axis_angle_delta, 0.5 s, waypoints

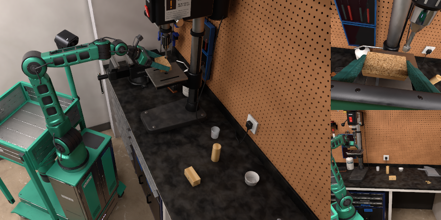R 629 417 406, 63 57 -53, 67 -74 0, 109. Camera 1186 -859 1329, -29 68 -68, 92 39 -1

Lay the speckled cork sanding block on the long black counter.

position: 11.6 -15.9 -0.8; rotation: 0.02 0.02 -1.00 13.2; gripper: 9.6
